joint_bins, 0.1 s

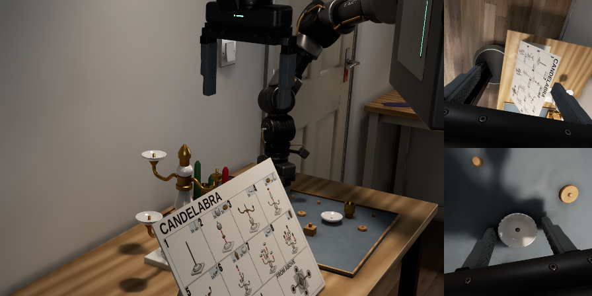R joints 62 61 -121 91 -34 -14 77, 346 -487 826, 0 0 -100, -65 76 0, 71. L joints 138 42 -121 126 -73 30 -130, 419 294 1308, 0 0 -100, 87 -50 0, 110. Torso joints 930. Camera 399 1167 1507, 5 -95 -31, -100 -7 3

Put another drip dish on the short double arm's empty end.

128 128 128 128 128 128 128 165 128 128 128 128 128 128 128 255 128
